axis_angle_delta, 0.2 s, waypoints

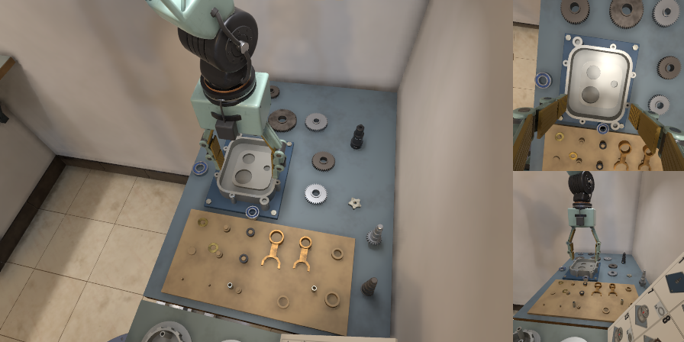R 599 -335 102, 0 0 -100, 0 -100 0, 121. Camera 213 -510 733, 50 20 -84, 23 -97 -10

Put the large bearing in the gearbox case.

position: 0.1 0.3 -0.1
